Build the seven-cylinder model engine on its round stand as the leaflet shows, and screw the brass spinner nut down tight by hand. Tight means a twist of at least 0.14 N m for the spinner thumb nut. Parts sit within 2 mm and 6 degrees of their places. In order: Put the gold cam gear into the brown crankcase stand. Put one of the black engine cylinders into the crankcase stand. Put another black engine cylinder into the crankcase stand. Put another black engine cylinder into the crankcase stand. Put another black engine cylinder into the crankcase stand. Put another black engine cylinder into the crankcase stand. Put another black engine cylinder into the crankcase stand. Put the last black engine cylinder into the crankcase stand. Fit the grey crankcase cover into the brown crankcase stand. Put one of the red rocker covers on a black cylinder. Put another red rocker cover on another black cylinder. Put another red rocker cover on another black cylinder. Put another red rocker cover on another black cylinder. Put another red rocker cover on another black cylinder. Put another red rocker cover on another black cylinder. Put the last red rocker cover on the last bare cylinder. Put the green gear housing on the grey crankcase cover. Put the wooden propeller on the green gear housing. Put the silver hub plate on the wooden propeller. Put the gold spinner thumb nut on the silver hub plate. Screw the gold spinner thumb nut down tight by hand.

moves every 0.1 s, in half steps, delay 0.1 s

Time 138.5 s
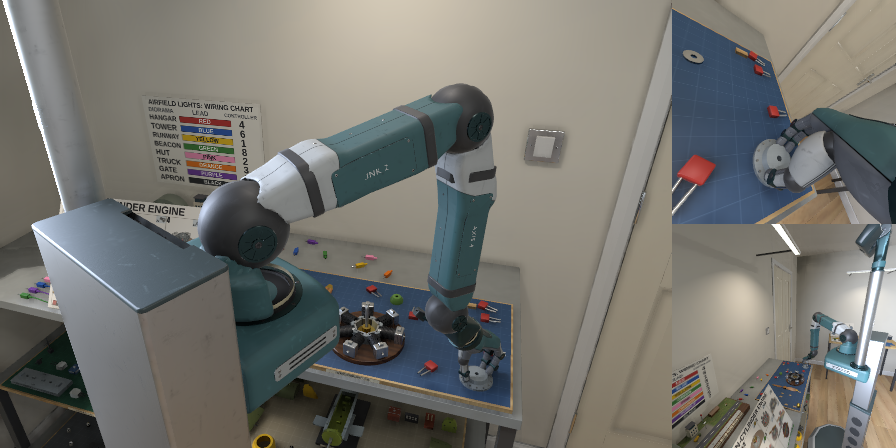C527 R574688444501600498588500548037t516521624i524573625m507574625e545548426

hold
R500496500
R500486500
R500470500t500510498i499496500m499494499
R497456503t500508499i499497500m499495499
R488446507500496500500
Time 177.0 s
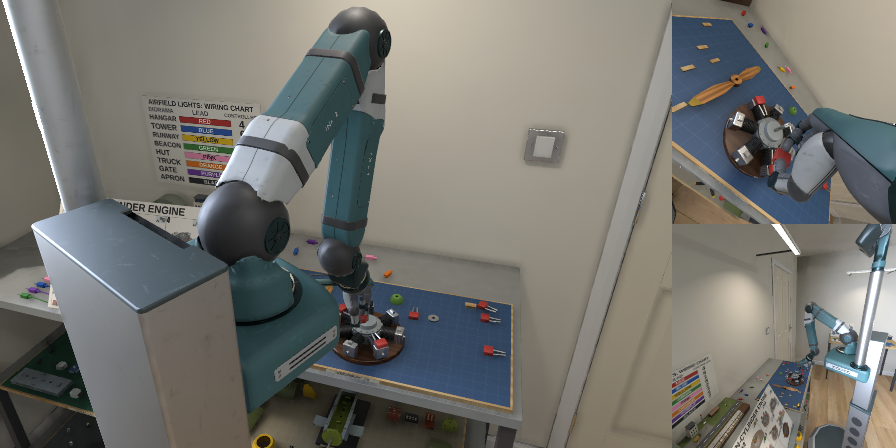C527 R512666458510599491536505593007t517530607i518560608m506545562e509525450

R481544502529522510500
R488550502518512506500
R496544501
R499532498
R500516500
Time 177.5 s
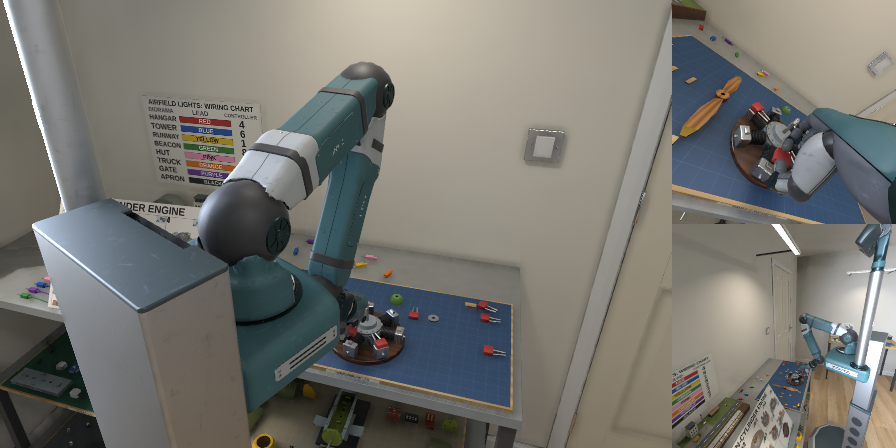C527 R508676460502599512554488583007t517530607i518560608m506545562e512547459

R500506500500500500500
R500500500
hold
hold
R501504502
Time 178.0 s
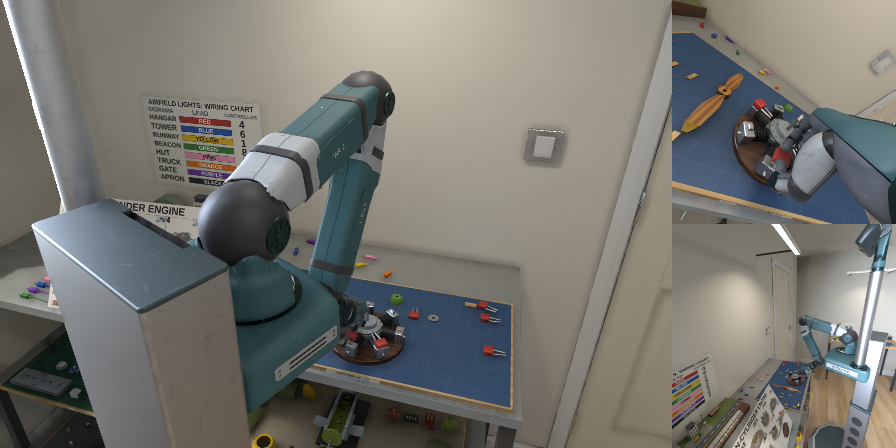C527 R508678460502599513554488583007t517530607i518560608m506545562e513549460

R503508503501502502500t500502498
R503510503
R501510502501502502500
R500510500i501493497
R500508500
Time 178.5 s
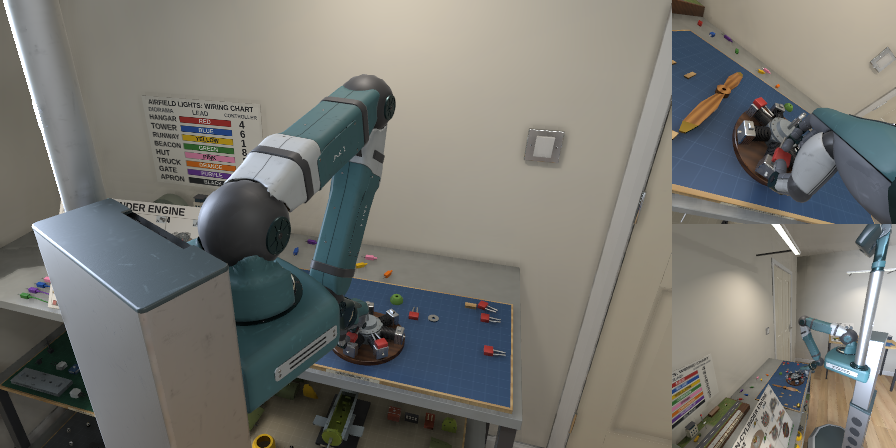C527 R508679460502599513555488583007t517530607i518560608m506545562e513551460

R500508500t500502498
R500508500
R500510500
R502510499
R503512497500502500500
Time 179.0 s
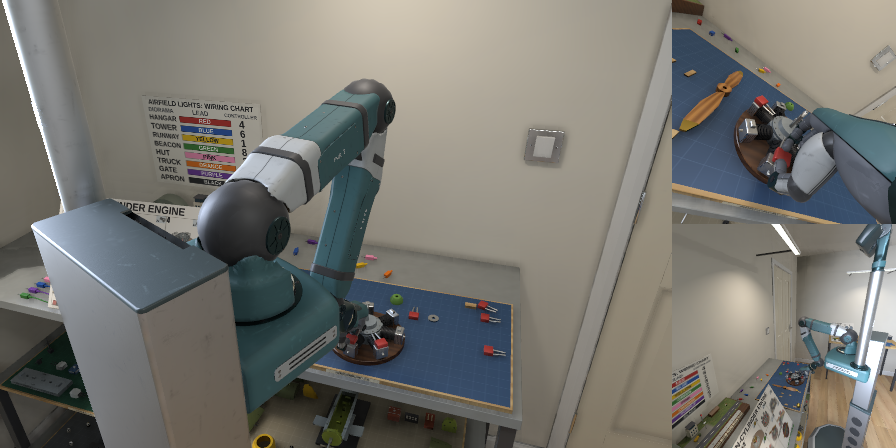C527 R508681461502599514555488583008t517530606i518560608m506545562e513553461

R503512497
hold
hold
R502504499t500503498
R502500499
